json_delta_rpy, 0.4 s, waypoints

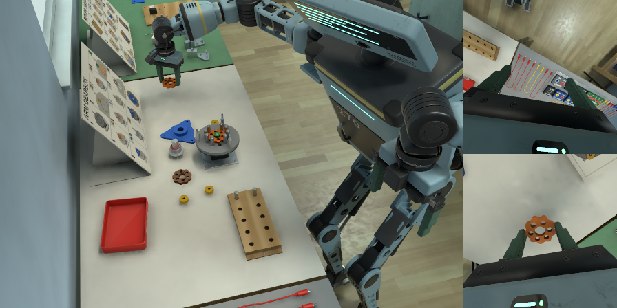R 395 -698 884, 1 -1 -100, 64 -77 1, 58. L 366 361 1221, 0 0 -100, 0 100 0, 110. Base. Camera 885 712 1894, -33 -64 -69, -87 49 -4

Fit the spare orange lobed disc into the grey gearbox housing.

{"right": {"position": {"x": 1.9, "y": 79.6, "z": 23.1}, "rotation": {"roll": 0.4, "pitch": 0.4, "yaw": 25.8}, "grip": 0.44}, "left": {"position": {"x": 0.2, "y": -0.2, "z": -0.1}}}
